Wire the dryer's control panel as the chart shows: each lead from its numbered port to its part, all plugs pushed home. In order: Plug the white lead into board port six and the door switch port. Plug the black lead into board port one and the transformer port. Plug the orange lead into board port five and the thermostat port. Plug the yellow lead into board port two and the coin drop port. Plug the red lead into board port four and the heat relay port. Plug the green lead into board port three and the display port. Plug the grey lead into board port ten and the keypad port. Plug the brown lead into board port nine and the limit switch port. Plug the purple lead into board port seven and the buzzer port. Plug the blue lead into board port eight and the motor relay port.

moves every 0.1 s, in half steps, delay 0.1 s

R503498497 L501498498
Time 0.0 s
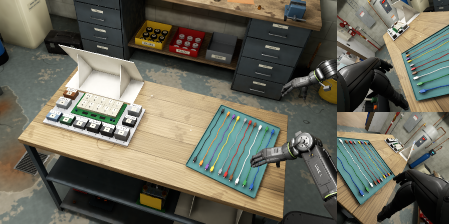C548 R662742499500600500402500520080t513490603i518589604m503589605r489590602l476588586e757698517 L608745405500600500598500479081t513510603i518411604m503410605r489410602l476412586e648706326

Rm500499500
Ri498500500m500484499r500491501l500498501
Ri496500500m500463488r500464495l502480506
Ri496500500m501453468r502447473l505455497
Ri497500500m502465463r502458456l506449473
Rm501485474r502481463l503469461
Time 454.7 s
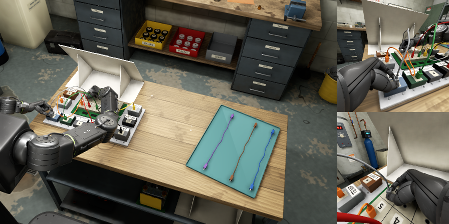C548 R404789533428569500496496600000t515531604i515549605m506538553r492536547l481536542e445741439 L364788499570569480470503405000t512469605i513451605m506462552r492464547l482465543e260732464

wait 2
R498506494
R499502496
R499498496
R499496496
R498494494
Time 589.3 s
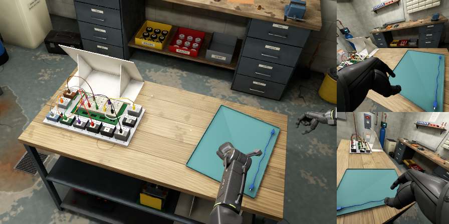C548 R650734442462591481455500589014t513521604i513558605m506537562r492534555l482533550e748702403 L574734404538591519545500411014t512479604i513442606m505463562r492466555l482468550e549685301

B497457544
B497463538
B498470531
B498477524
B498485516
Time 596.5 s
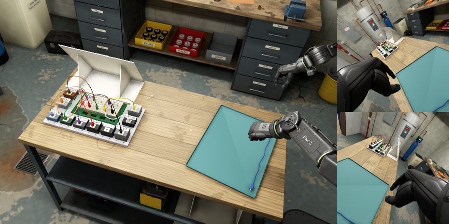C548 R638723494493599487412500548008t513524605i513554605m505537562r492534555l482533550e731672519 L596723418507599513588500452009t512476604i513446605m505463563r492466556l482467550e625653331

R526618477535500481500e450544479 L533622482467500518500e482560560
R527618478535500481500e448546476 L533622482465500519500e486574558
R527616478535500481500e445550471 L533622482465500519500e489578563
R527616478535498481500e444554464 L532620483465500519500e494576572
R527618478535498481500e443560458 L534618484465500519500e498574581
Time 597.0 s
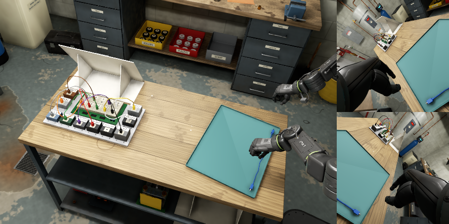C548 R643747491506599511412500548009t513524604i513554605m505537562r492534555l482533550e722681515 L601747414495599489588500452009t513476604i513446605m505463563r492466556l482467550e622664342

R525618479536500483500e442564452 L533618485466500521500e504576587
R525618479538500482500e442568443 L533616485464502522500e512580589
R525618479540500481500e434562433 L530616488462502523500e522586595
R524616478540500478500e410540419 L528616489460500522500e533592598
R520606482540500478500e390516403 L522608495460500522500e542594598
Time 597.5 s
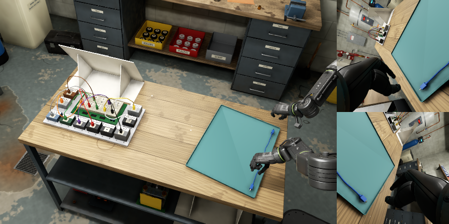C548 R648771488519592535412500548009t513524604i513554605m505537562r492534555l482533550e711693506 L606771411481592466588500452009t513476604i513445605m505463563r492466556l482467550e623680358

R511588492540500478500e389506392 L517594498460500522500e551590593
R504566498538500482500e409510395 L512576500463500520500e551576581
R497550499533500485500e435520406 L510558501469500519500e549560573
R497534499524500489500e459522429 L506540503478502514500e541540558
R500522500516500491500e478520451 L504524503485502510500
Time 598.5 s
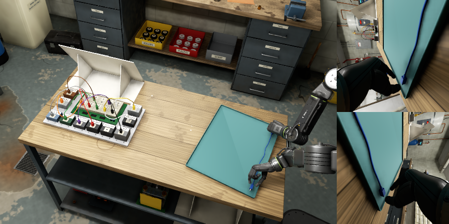C548 R650792487534571562412500548009t513524604i513554605m505537562r492534555l482533550e689700480 L609792410466571438588500452009t513476604i513446605m505463563r492466556l482467550e635699381

hold
hold
hold
L501498497
hold
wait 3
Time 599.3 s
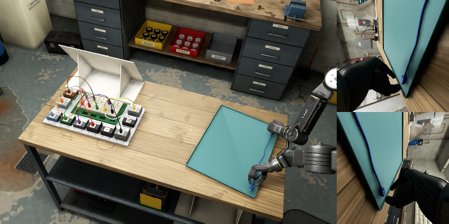C548 R650792487534571562412500548009t513524604i513554605m505537562r492534555l482533550e689699481 L609792409466571438588500452009t513476604i513446605m505463563r492466556l482467550e635699381

R503502501 L501500497
R504506503 L499504498
R504510503 L499508498
R504512503 L501512497
R503512501 L501514497500498500500
R503514501503498501500e509520495 L501514497e510520497
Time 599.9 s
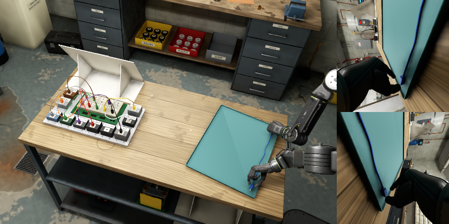C548 R651794488534571562412500548009t513524604i513554605m505537562r492534555l482533550e690700480 L609794409466571438588500452009t513476604i513446605m505463563r492466556l482467550e636700381

R502514499e511522496 L500514500e509520495
R503514501e511522496 L500514500500500500500e511520494
R504512500500500500500e511518496 L502514499e511520494
R503510501e510516497 L502512499e511518494
R503508501e510516497 L502508499e508516493
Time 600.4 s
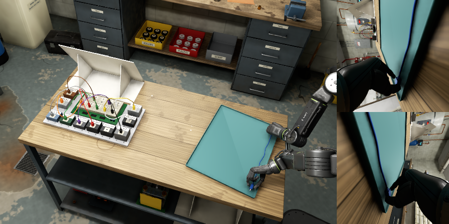C548 R651796488533570563412500547009t513524604i513554605m505537562r492534555l482533550e692704479 L608797409467571438588500452009t513476604i513446605m505463563r492466556l482467550e637704380

R502506499
hold
L502500499
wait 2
Rt500504500i500497500 Lt500496500i500503500
Rt500505500i500496500 Lt500495500i500504500
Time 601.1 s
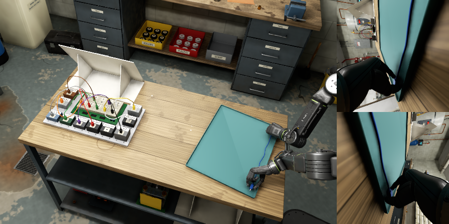C548 R651797488533570563412500547009t512524604i513554605m505537562r492534555l482533550e693706479 L608798409466571438588500452009t512476604i513446605m505463563r492466556l482467550e638706379

Ri500496500 Lt500495500
Rt500504500i500495500 Lt500495500i500504500
Rt500504500i500495500 Lt500495500i500504500
Rt500501499i500497499 Lt500498499i500502499
Rt501507498i501492497m500500499r500500499l500500499 Lt501493497i501507497m500500499r500500499l500500499
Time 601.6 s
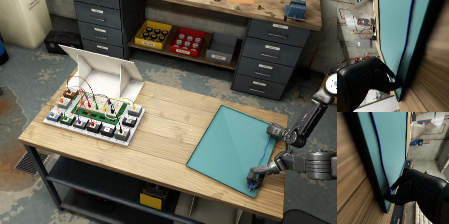C548 R651797488533570563412500547002t512529605i513551606m505537562r492534555l482533550e693706479 L608798409466571438588500452002t512471605i513449606m505463563r492466556l482467550e638706379

Rt501512496i502487495m500500497r500500497l501500498 Lt502490496i502510496m500500497r500500497l501500498
Rt501510497i501491497 Lt501493498i501506498
Rt501509497m500500497l501500498 Lt501495499m500500497l501500498
Rt501506498i501494498m500500497r500500498l500500498 Lm500500497r500500498l500500498
Rt501505498r500500498l500500498 Lr500500498l500500498
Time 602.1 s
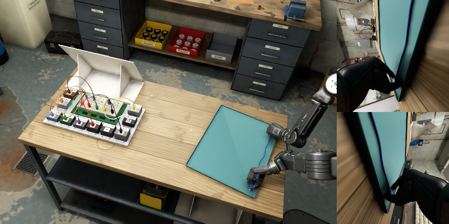C548 R651797488533570563412500547001t512530604i513550605m505537559r492534553l483533548e693706479 L608798409466571438588500452002t512470604i513450605m505463559r492466553l483467548e638706379

Rm500500497r500500498l500500498 Lt501494498m500500497r500500498l500500498
Rr500501498l500500498
Rm500500498
Lm500500499r500499499l500499499
hold
R502498499 L502498499
R502492499496500502500 L502494499504500498500
R502486499493500504500e511494524 L504486498507500496500e486494478
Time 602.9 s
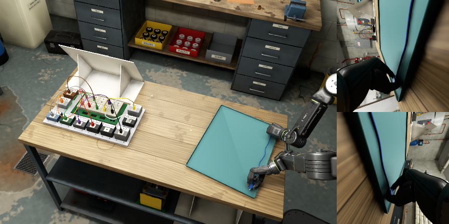C548 R651797488533570563412500547002t512529604i513550605m506537555r492534550l482533545e693706479 L608798409466571438588500452002t513470604i513450605m505463555r492465550l482466545e638706379

R501472497486500508500e519484542 L502472499514500492500e474484460
R501460497479500511500 L502460499521500489500
R499448494470500516500 L499448503528500485500r500499499l500499500
R500444491465500519500t501507498i501493498r500501499l500501499 L500442504535500481500t501492498i501507498m500500499l500499499
R500444488459498520500t501509497i501492497m500500499 L497442511540502478500t501491497i501509497m500500498r500499498
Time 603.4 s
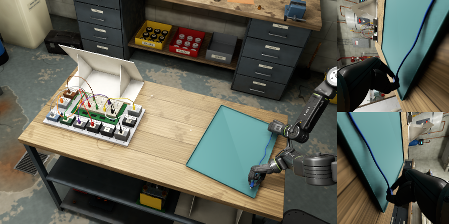C548 R650793487529578555412500547002t512529604i513549605m506537555r492534550l482533545e696702488 L609793410471578445588500452002t513470604i513450605m505463555r492465550l482466545e633702371

R502450487457498521500t502510497i502490497m500501498r500501498 L495448512541502475500t501489497i502510497
R504456486457498521500t502512497i502489496l500501499 L495454512541502475500t501488496i502512496l500500499
R504458486457498521500t502513496i502488495e548462558 L494458515541502475500t501487495i502513495e478460435
R504460486457498521500t502514495i502487494e549466553 L494460515541502475500m500499499r500499499
R504462486457498521500i502487495e554470548 L492462514543502474500
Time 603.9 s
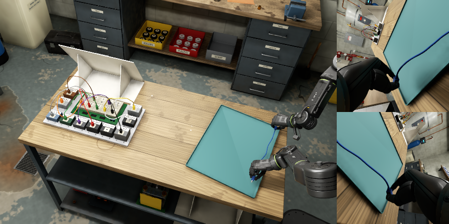C548 R650784484516594531411500546001t513529604i513549605m506538553r492536548l482535543e705693502 L608783413484594469587499451001t512470604i513450605m505463554r492464548l482465543e626692357

R505464484455498522500e558476544 L492464514543502474500
R505464484454496520500m500500499 L492464514543504474500
R507466483454496520500 L492464514541504475500
R507466483456496519500 L492460514541504475500
R507462483457496521500 L490454515541504475500
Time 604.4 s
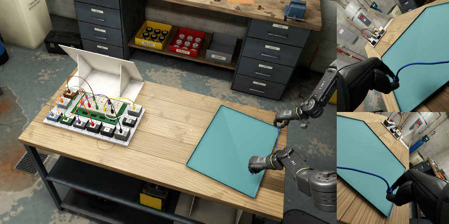C548 R650777480502600502410501544001t513530604i513550605m506538553r492536548l482535543e716688510 L607777417500600497586498449001t512470604i513450605m505462553r492463547l482465543e625687345

R506452481457496521500 L489446517541506475500
R508436477456492519500 L488432520540508474500
R508420473458490519500e554464528 L486420524538510474500
R505408472461488517500 L487410526535512476500e489436488
R502402470466486512500 L488404527530514479500
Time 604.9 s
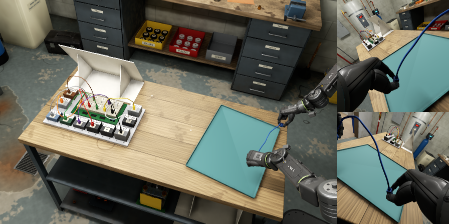C548 R651766475490596473408501540001t513530604i513550605m506538552r492536548l482535543e728684516 L605766422518596523583497444001t512470604i513450605m505462553r492463547l482465543e625682336

R498400471471486509500 L489400529524516482500
R496404472477486508500 L489402529519516485500t502488496i502512496
R497412474482486505500 L489410526514516488500t502491497i501509497l500499500
R500420475486486503500 L489416522511512492500t502489496i502510496
R500424479489488504500t500511496i502487495r500501499e497442504 L490420519509510495500t502491497i502510497e503394560
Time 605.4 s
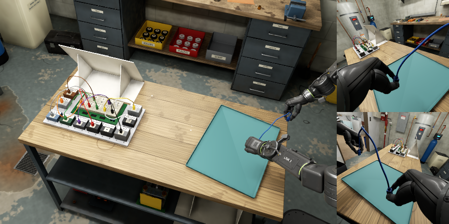C548 R650747469487588454405502531001t513530604i513550605m506538552r492536548l482535543e734674520 L603747428533587536576497435001t512470604i513450605m505462553r492463547l482465543e622664339

R501430481490490503500t500509497i502489496 L492424515506510494500t501492497i501508497e508422539
R498432480490490503500t500505499i501493498 L499430514505512493500t501495499i500505499e509444525
R498432480490490503500t501504499i501494498m500500501 L500432513504512491500m500501501r500501501l500501501e509458516
R498420476490488503500r500499501 L498424517505514493500e509460513
R497408474489486504500t501506498m500499502l500500501e496428493 L495412523507514492500i501506498e509460513
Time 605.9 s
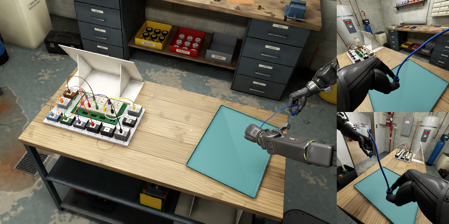C548 R650733465489584447403502524002t512529604i513549605m506538553r492537547l482535543e734663520 L602732432540584538571498430002t513470604i513450605m505462553r492464547l482465543e623648346

R498400471488484502500e501430493 L494404526509516491500e511460517
R500398470486484503500t501507498e504438491 L495398528510518490500
R500396470486484503500t500508498i501492498e511454494 L493396529510518490500
R502398470487484505500t501510497i502491497m500501499l501500499e515476499 L495398528511518492500
R503410471489486504500t501511496i502489496r499501499 L496410525510516492500e506482515
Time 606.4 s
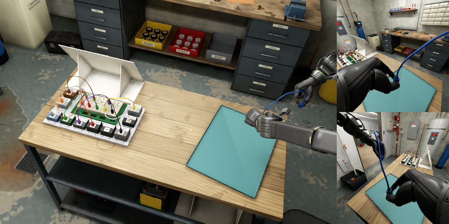C548 R649714460493579439401501514001t513529604i513550605m506537554r492536548l481535544e735651519 L600713437549579538563498422002t513470604i513450605m505463554r492464548l481465544e626639349

R503428476489488504500t501512496i502487495l500500499 L495424521508512493500e503494510
R503446480492490502500t502514495i502486495m500500499 L496446514506508494500e499502507
R501462486494494501500i502487495 L499464510e497506504
R501478490496496500500 L500480504
Rt501509497i501491497 L501490502502502499500
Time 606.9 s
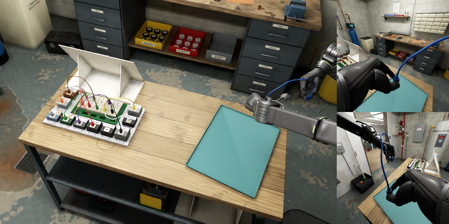C548 R649700456496575434400500506001t512530604i514549605m506538553r491536547l481535543e738650519 L599699442555575537556500417002t513470604i513450605m505463554r492464548l481465544e627637350

Rt501505498i501495498
Rm500500501r500499501l501500501
hold
Rm500500502
B500501500
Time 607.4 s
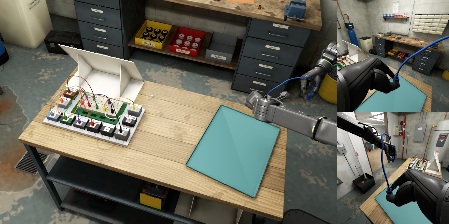C548 R649699456496574433400500505002t513529604i514549605m506538553r491536548l482535544e738650519 L599698442556574537555500417002t513470604i513450605m505463554r492464548l481465544e626637350

B499505497
B497513492
B495522486
B493530481
B492537477
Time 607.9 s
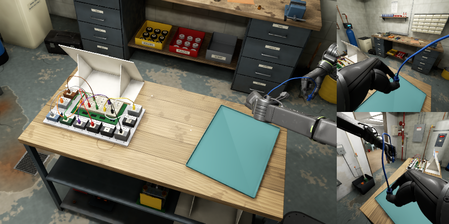C548 R649699454495574433400500508002t513529604i514550605m506538555r491535548l482535544e739650514 L599698441557574535553500415002t513470604i513450605m505463554r492464548l481465544e624637347

B490545472
B489551468
B489556465
B488559463
B487562461
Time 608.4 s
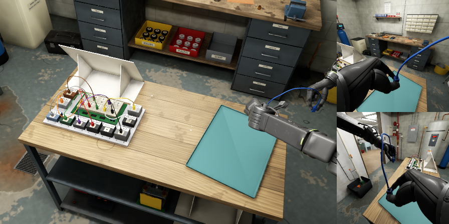C548 R649699437487574434402500519002t513529604i514549605m506538555r491535548l482535544e745650489 L597698431560574529544500410002t513470604i513450605m505463554r492464548l481465544e612637336

B487564460
B487565459
B487564460
B488562462
B488558464
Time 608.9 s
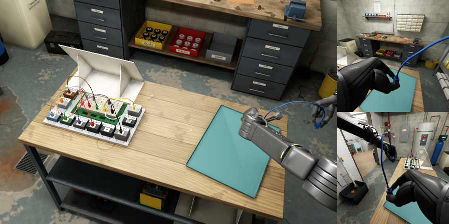C548 R645699417478574437406500533002t513529604i514549605m506538555r491535548l482535544e748650453 L593698418564574520530500405002t513470604i513450605m505463554r492464548l481465544e593637322

B489554466
B490548470
B491542474
B492535478
B494527483
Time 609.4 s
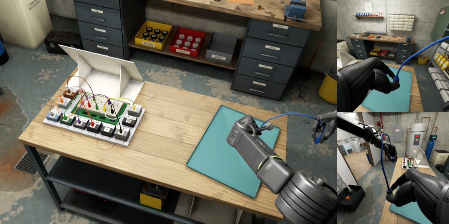C548 R639699400470574440410500545002t513529604i514549605m506538555r491535548l482535544e746650424 L588698408566574512518500402002t513470604i513450605m505463554r492464548l481465544e577637313

B496518488
B498509494
B500504496
B501507493
B502514486
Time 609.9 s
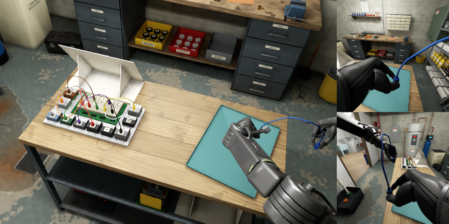C548 R637699396468574441412500548002t513529604i514549605m506538555r491535548l482535544e746650415 L587698405567574509514500401002t513470604i513450605m505463554r492464548l481465544e572637311

B503521477
B505528470
B506536463
B507542456
B509547450
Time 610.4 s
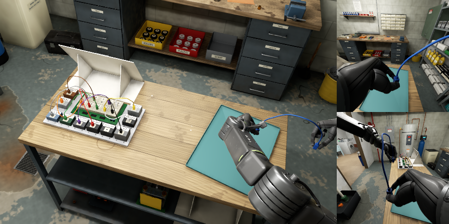C548 R636699395462574445417500556002t513529604i514549605m506538555r491535548l482535544e744650404 L586698409567574503504500400002t513470604i513450605m505463554r492464548l481465544e561637316

B510551445
B511555440
B512559436
B512562434
B513564432
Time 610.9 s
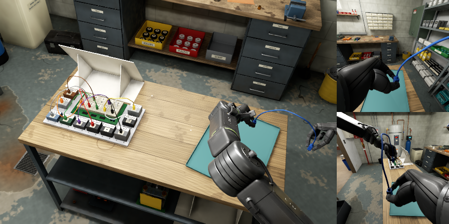C548 R631699394451574454431500573002t513529604i514549605m506538555r491535548l482535544e739650379 L585698418566574488483500401001t513470604i513450605m505463554r492464548l481465544e541637333

B513565431
B513565431
B513563432
B513562433
B512560436
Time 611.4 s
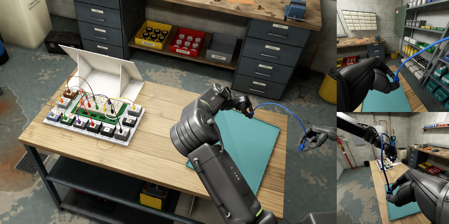C548 R623699393441574468452500588002t513529604i514549605m506538555r491535548l482535544e724650351 L586698429561574472458500409001t513470604i513450605m505463554r492464548l481465544e522637358

B511556439
B510552444
B509548449
B508542455
Rt502506499 B506536461
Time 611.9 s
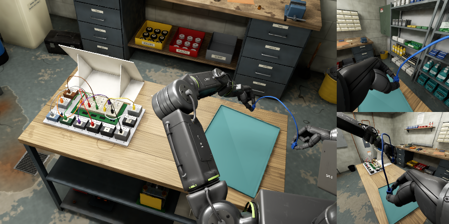C548 R618699395436574482473500596002t513529604i514549605m506538555r491535548l482535544e707650331 L589698438553574459439500421001t513470604i513450605m505463554r492464548l481465544e511637383

B505530468
B504523476
B503516484
B501508491
B500504497
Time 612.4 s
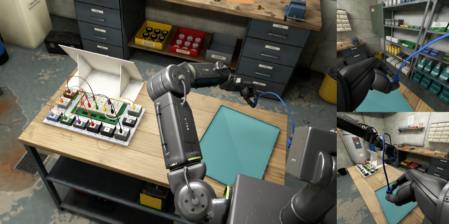C548 R615699396434574489484500599002t514529604i514549605m506538555r491535548l482535544e696650322 L591698442548574453430500428001t513470604i513450605m505463554r492464548l481465544e508637396

B500505500
B501509500
B502515500
B503521500
B503526500
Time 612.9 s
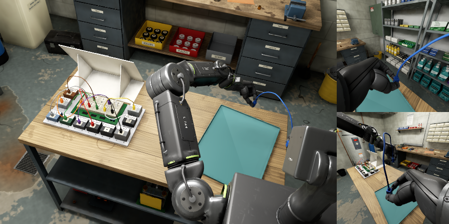C548 R613699397434574490485500599002t514529604i514549605m506538555r491535548l482535544e692650324 L589698443547574453430500429001t513470604i513450605m505463554r492464548l481465544e504637398

B504531500
B505535500
B505540499
Rt499506498 B505544499
B506548500
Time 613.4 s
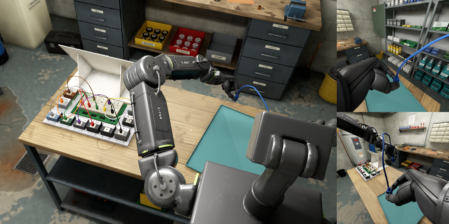C548 R596699405434574490485500599002t514529604i514549605m506538555r491535548l482535544e676650331 L572698451548574453430500429001t513470604i513450605m505463554r492464548l481465544e488637405

B506551500
B507555500
B507558499
B508561499
B508563500
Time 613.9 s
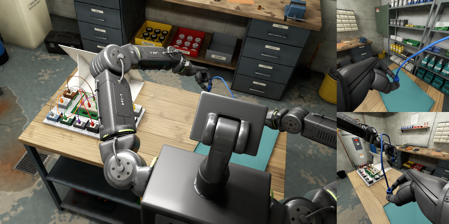C548 R569699416434574490485500599002t513529604i514550605m506538555r491535548l482535544e650650342 L546698462548574453430500429001t513470604i513450605m505463554r492464548l481465544e461637417

B508565500
Lt500494498m500500501 B508566499
B508567499
B508568500
B509569500
